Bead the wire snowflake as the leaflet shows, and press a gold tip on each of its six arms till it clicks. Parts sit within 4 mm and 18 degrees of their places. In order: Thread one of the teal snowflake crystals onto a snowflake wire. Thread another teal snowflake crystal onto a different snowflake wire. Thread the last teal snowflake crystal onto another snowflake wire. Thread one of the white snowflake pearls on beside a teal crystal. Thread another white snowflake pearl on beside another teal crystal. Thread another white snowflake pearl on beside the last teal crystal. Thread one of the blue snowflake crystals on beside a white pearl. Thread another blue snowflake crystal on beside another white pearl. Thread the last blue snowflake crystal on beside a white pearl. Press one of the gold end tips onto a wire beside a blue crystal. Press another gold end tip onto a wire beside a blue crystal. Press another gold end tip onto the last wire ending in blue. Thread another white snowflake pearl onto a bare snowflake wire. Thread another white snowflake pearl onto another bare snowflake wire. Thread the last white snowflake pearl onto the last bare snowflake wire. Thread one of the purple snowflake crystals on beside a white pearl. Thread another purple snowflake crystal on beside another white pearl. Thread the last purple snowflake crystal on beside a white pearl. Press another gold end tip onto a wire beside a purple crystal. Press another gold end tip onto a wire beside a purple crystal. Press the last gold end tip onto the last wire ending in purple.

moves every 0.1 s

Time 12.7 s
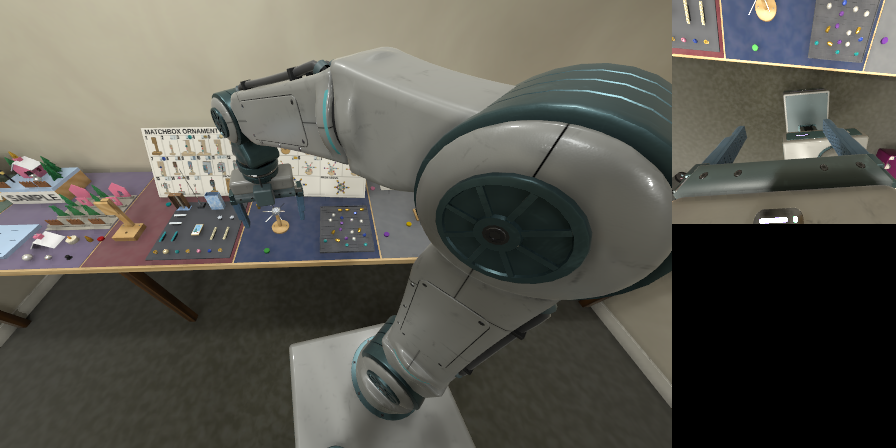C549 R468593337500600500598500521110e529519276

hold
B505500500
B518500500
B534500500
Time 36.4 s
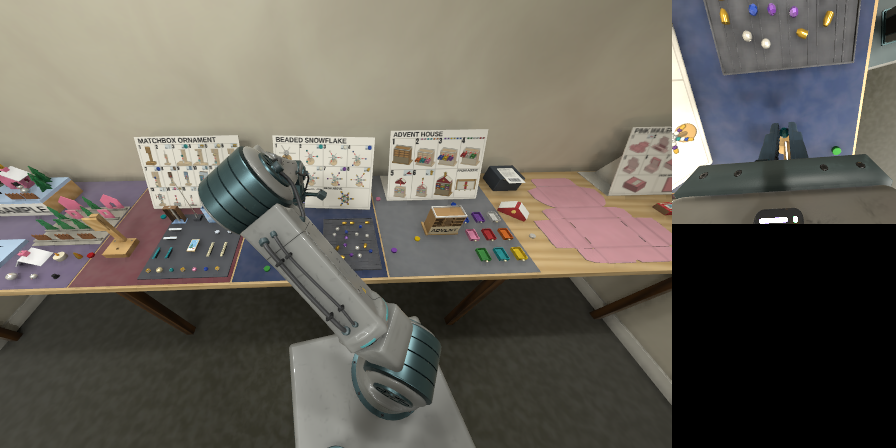C549 R469654385500600499504499400013e472550310

R498500500
R496500500
R495500499
R496500499
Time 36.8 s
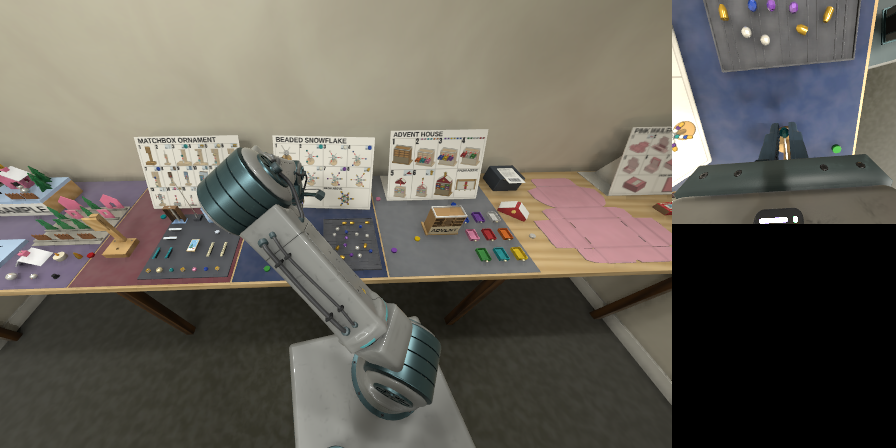C549 R468654385500600499504499400013e472550310

R496500500
R495500500
R492500500
R489499500
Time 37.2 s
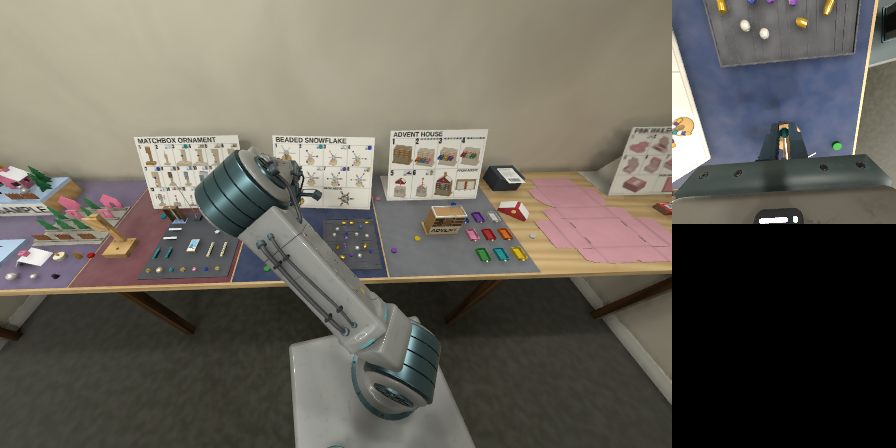C549 R465654385500600499504499400013e471551310

R486500500
R484500499
R482500499
R483500499
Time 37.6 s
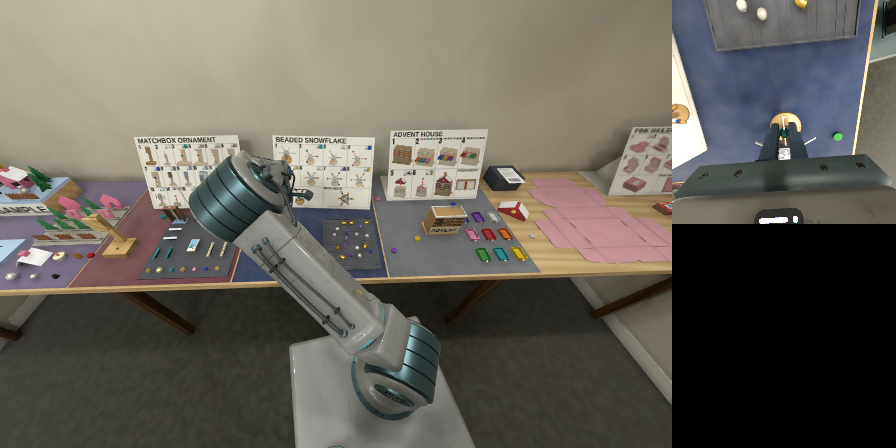C549 R458654385500600499504499400013e468553309

R487500500
R492500500
hold
R499499500
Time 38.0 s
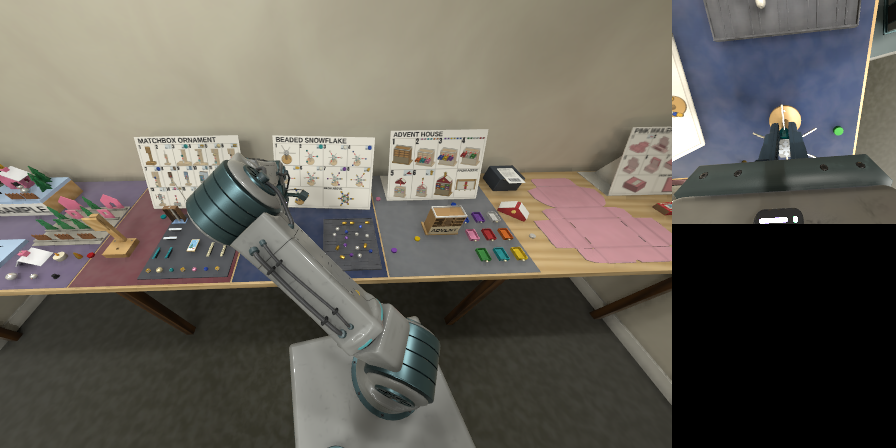C549 R455654385500600499504499400013e467554308

hold
hold
R500500500500500500508
hold
hold
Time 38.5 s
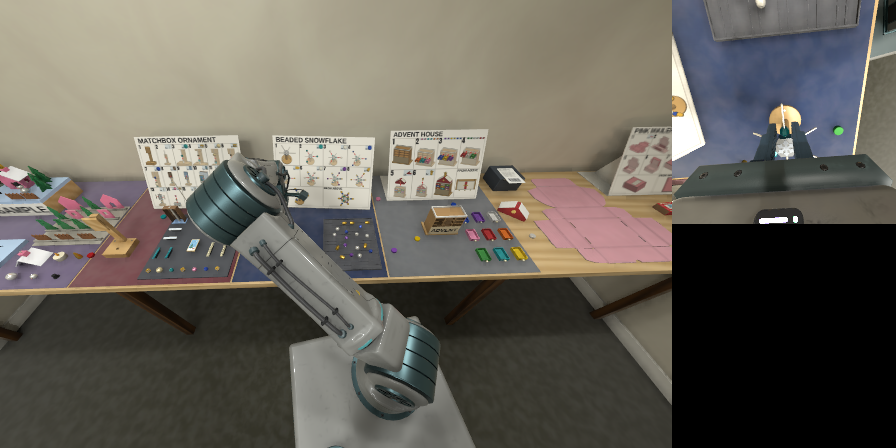C549 R455654385500600499504499400021e467554308

hold
R501499500
R506496500
R514492500
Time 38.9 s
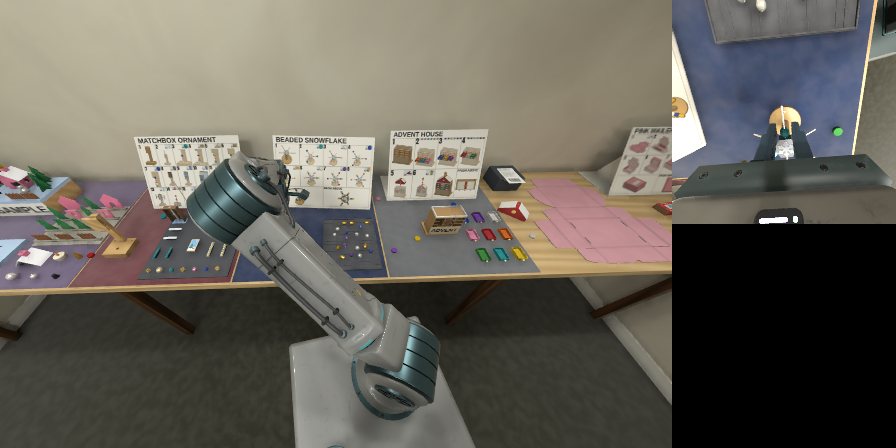C549 R456653385500600499504499400021e468553308

R528489502
R542489503500501500500
R552496505500503500500e517488507
R558504506500504500500e516493512
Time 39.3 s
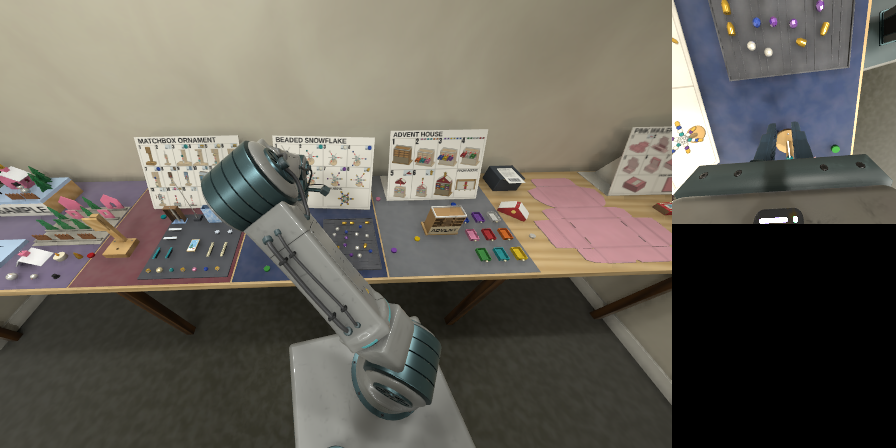C549 R475650386500600499502499400021e474548310

R559511507500504500500
R559515507500504500500
R558518507500505499500
R556520507500505499500
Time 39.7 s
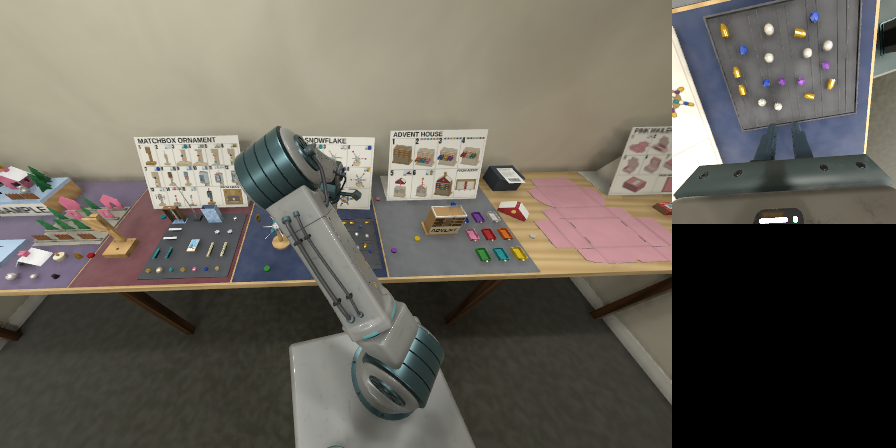C549 R500657390500600500495500400021e482547319

R553521506500505500500
R549521505500505500500
R540519505500504500500
R531516504500503499500e509510518
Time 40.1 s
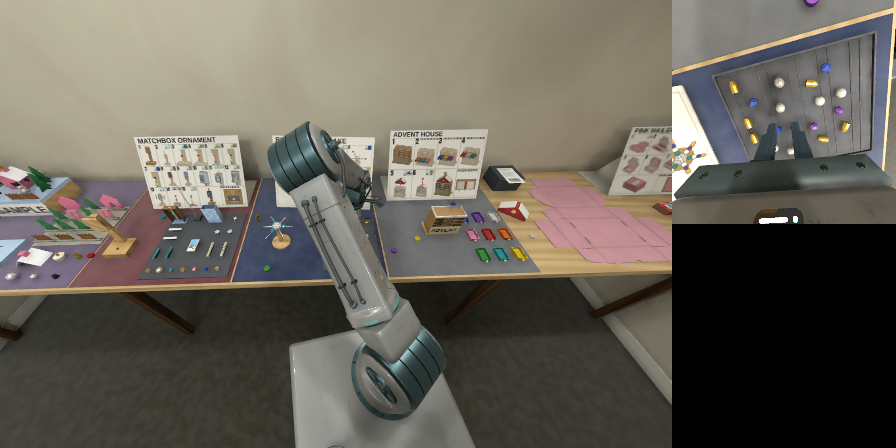C549 R519666392499600499489499401021e489551330

R521512502500503500500e505508513
R513508501
hold
R502501500
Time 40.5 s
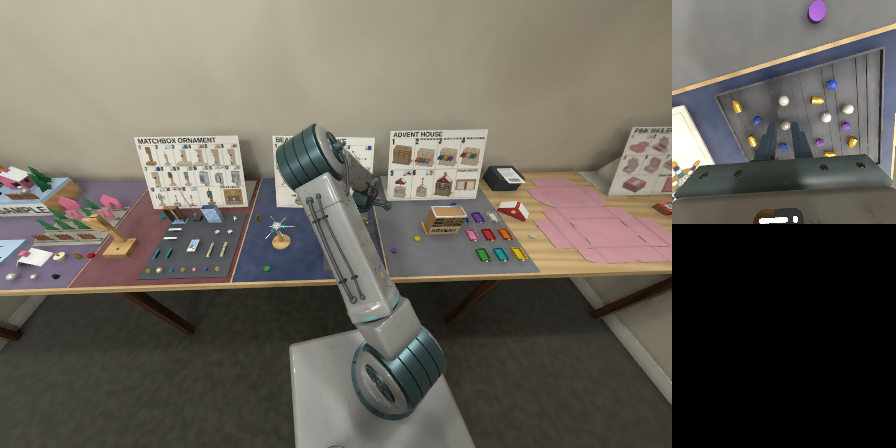C549 R524669392499600499486499401021e491553334

R500500500
hold
R500501500
R499504499
R499507499
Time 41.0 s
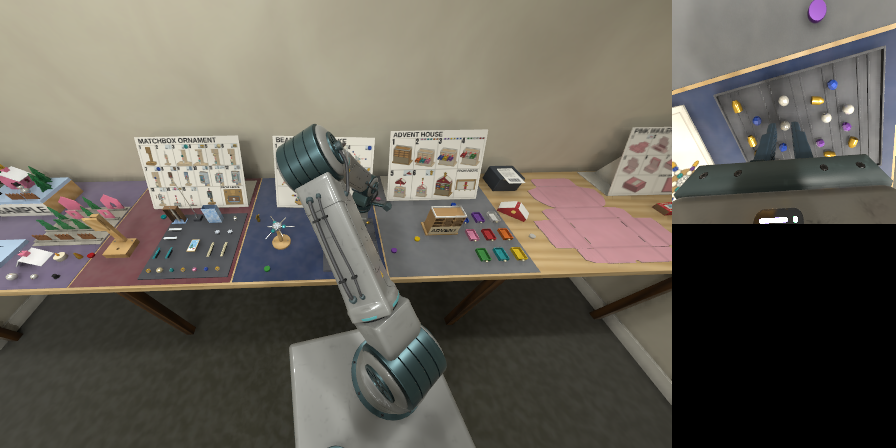C549 R524670392499600499487499401021e491554334

R500511499
R500513499
R500511500
R500507500
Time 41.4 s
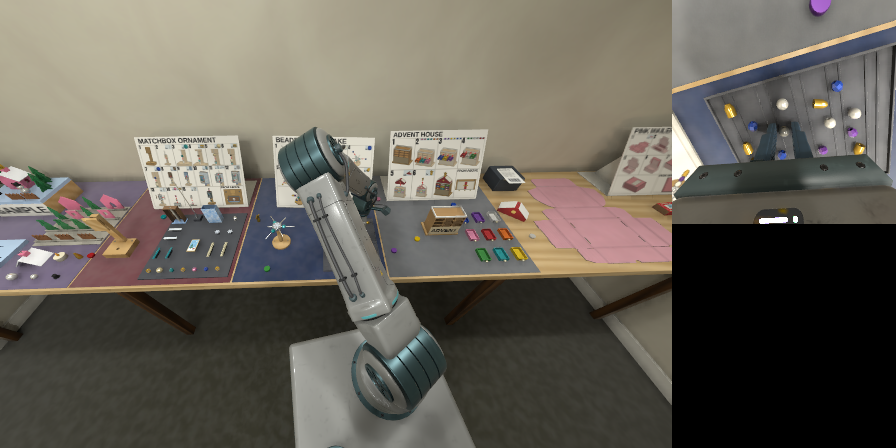C549 R524675392499600499486499401021e491556337

R500503500
R500501500
hold
R500500500
R500500500500500500491
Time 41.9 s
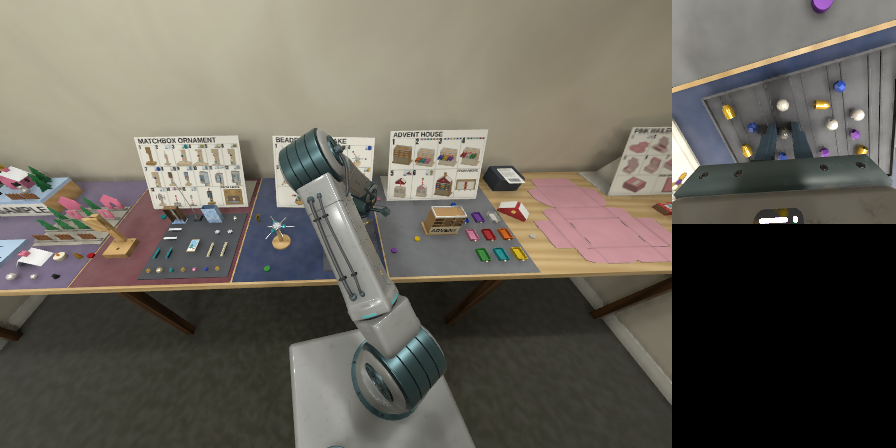C549 R524676392499600499487499401021e491556337

hold
hold
hold
R500498500
R500492500
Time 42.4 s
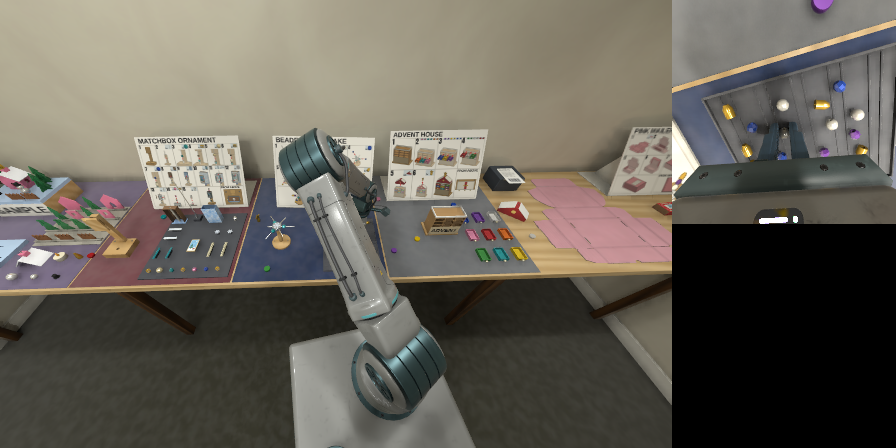C549 R523675392499600499487499401015e491556337

R498484499
R487476498500499500500
R472472496500498500500
R457474494500496499500
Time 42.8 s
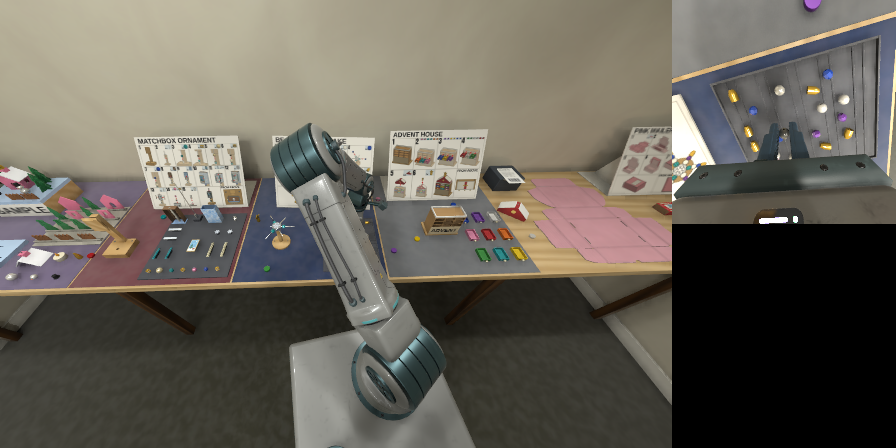C549 R518666391499600499488499401015e489551330

R446478493500495499500
R440482492500495500500e476495470
R439485492500495501500e477498473
R441489493500495500500
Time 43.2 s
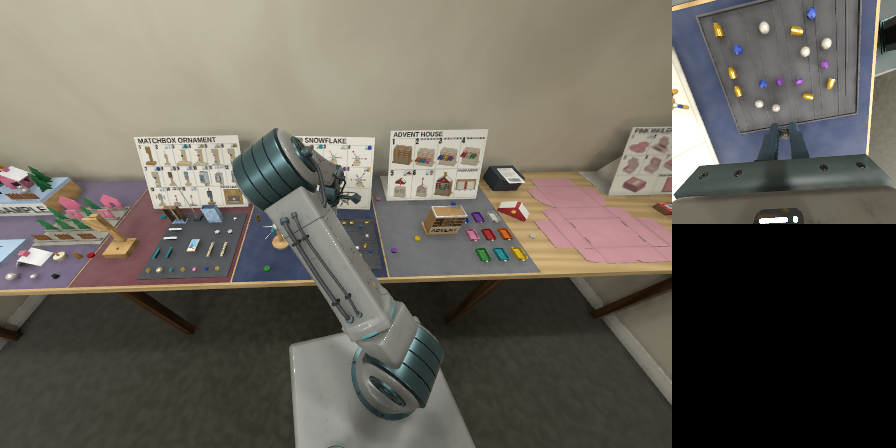C549 R493658388500600500495500400015e480548318

R445491494500495500500
R453494495500495500500
R462496496500496501500
R473498498500497501500
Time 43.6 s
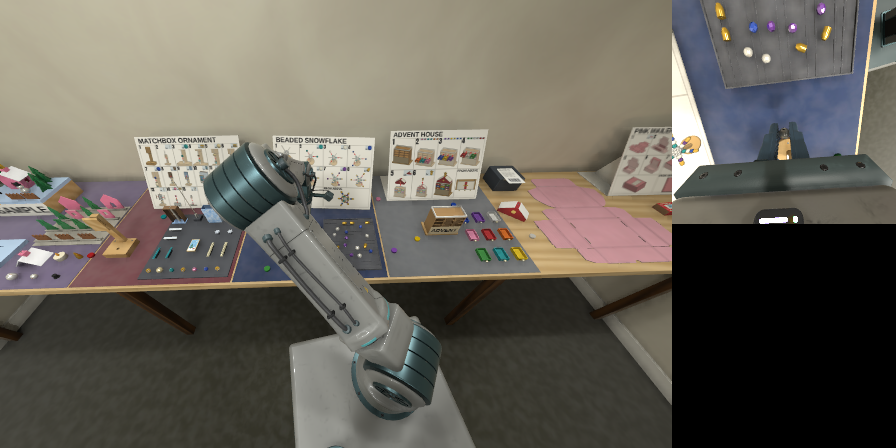C549 R473655385500600500502500400015e473549311

R483499499500498500500
hold
R498500500
hold
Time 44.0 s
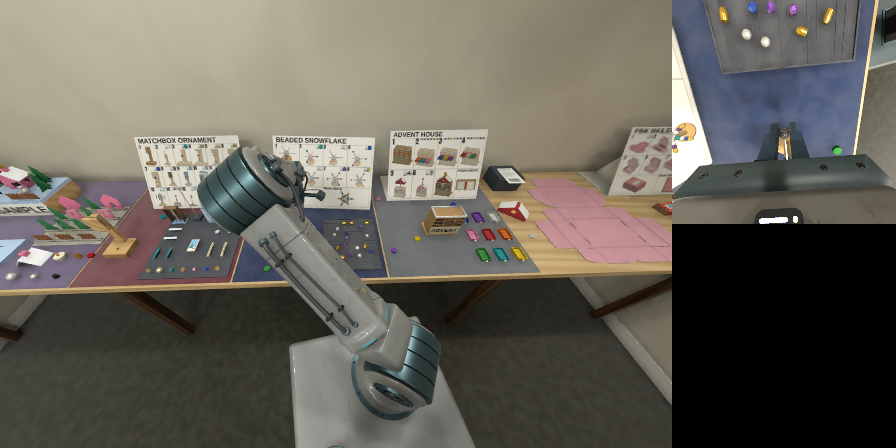C549 R468655385500600500504500400015e472550310

hold
R500500500
R498500500
R496500500
R494500500
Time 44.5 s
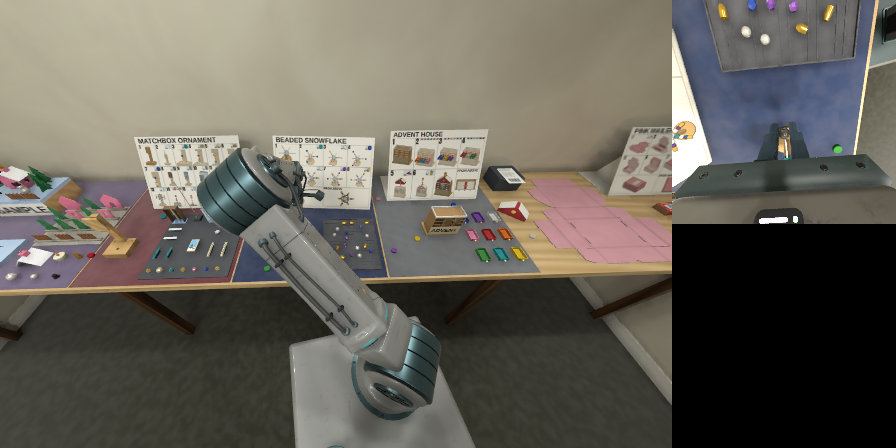C549 R467655385500600500504500400015e471550310

R493500500
R491500500
R489500500
R488500500
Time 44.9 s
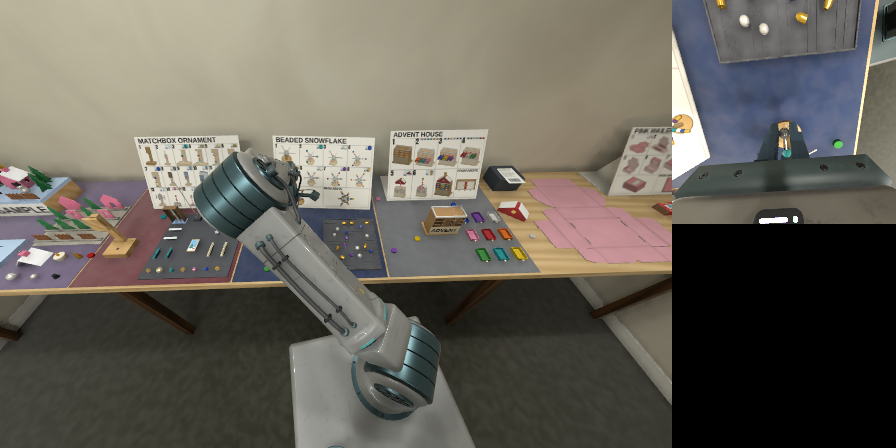C549 R463655385500600500504500400015e470551310

R488500500
R488500500
R491500500
R494500500
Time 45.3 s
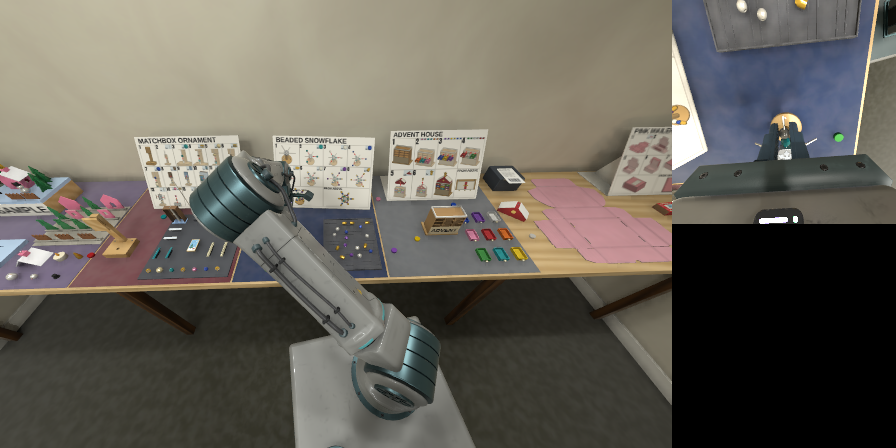C549 R459655385500600500504500400015e468553309

hold
R499500500
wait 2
R500500500500500500506
hold
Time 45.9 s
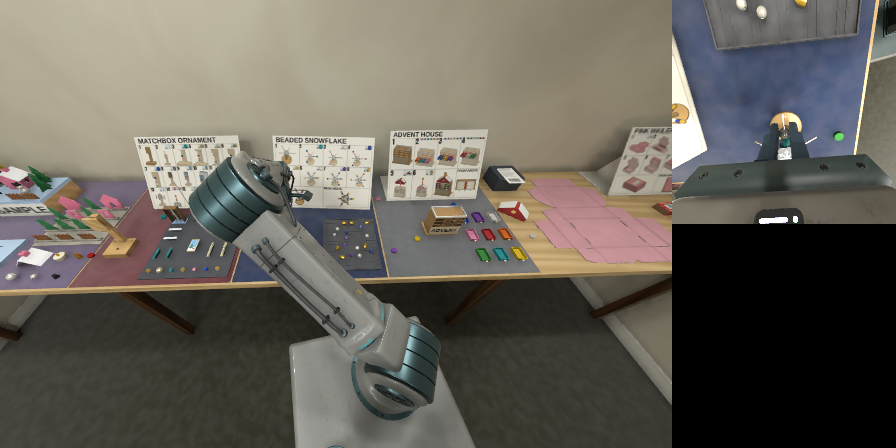C549 R458655385500600500504500400016e468553309

hold
hold
R504497500
R511492500
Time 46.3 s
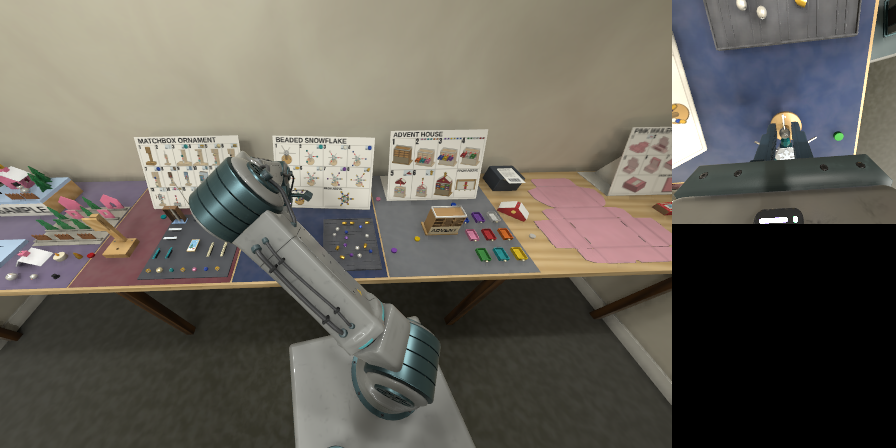C549 R459654385500600500504500400021e469553309

R523490503500499500500
R537493508500496500500e514491507
R549501514500491500500e518494516
R555512518500485500500e521499526
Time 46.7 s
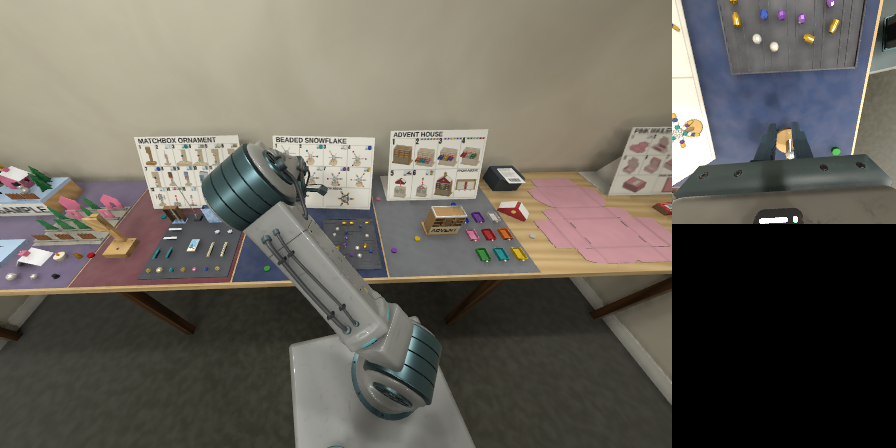C549 R473652388500600500510500401021e474549312

R556521520500481500500e523503533
R554527520500479500500e523507536
R547527518500479500500
R538524514500481500500
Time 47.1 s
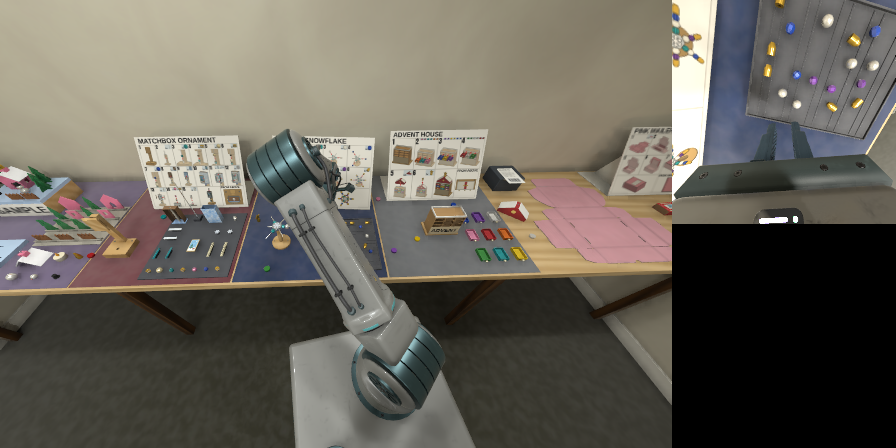C549 R495663396500600499539499408021e484552327

R527519510500485500500
R517513506500490500500
R510508503500495500500
R504503501
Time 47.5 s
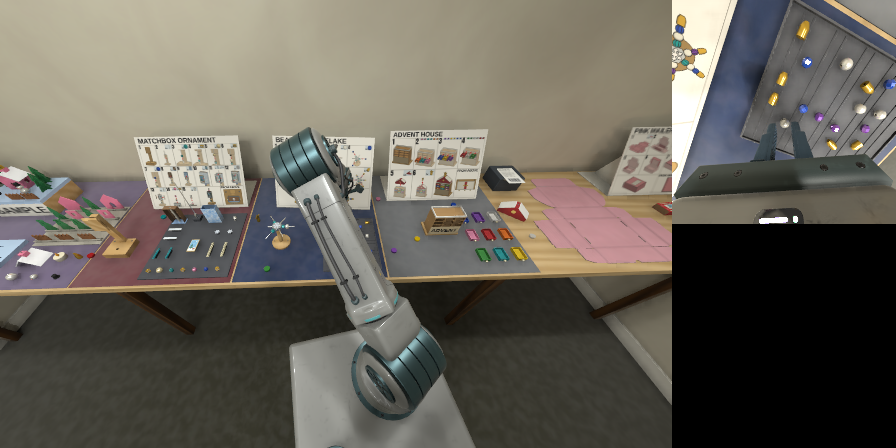C549 R504669400500600499553499415021e489554334

hold
hold
hold
R500503500500498500500
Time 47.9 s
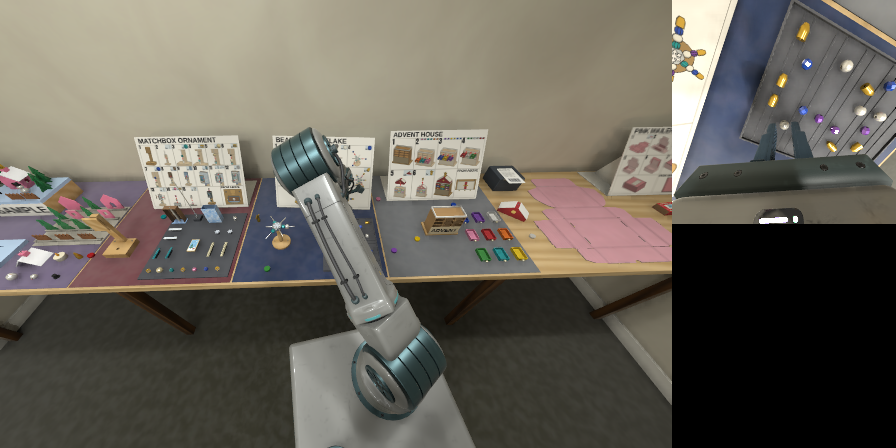C549 R504669400500600499553499415021e489555334

R500508500500497500500
R500512500
R500513500500499500500
R500511500
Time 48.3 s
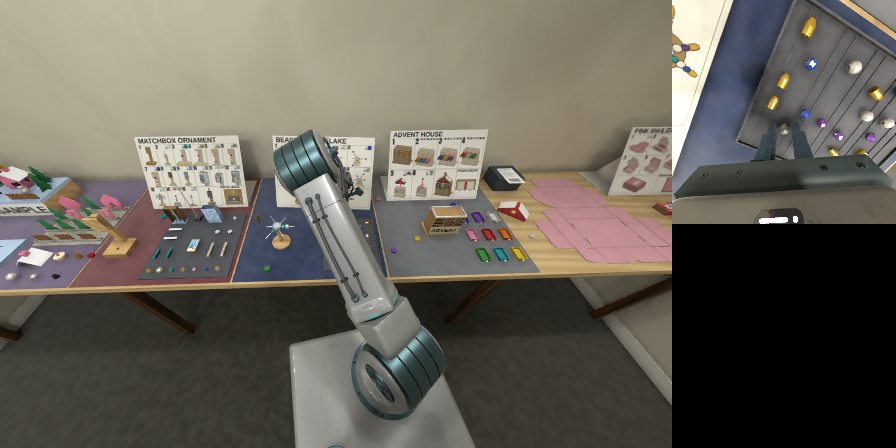C549 R504673400500600499556499417021e489557336

R500507500
R500503500
hold
hold
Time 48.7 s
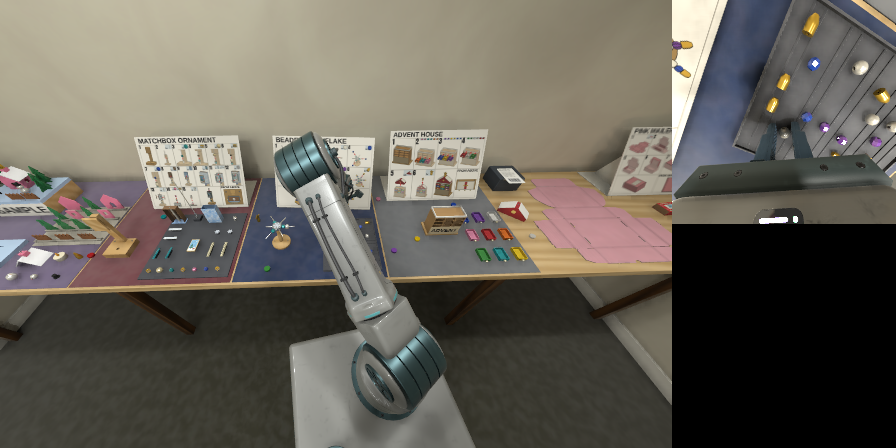C549 R504675400500600499556499417021e489558337

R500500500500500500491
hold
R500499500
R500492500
